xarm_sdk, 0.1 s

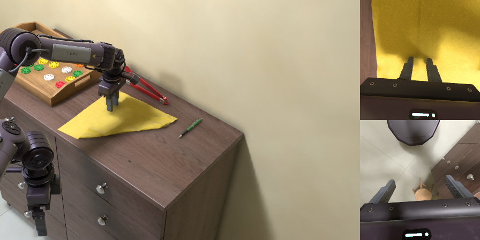R 305 44 156, 0 0 -100, 0 100 0, 110. L 478 615 17, 1 2 -100, -53 -84 -2, 28. Camera 460 -672 1079, 16 74 -65, 99 -13 9
right.set_servo_cartesian([304.5, 44.2, 156.1, -179.8, -0.1, -180.0])
right.set_gripper_position(850)
left.set_servo_cartesian([477.9, 614.8, 17.0, -178.9, 0.0, -32.3])
left.set_gripper_position(215)

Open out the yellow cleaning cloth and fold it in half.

right.set_servo_cartesian([304.5, 43.8, 156.1, -179.9, 0.0, -180.0])
left.set_servo_cartesian([478.0, 614.1, 13.7, -178.8, -0.1, -32.3])
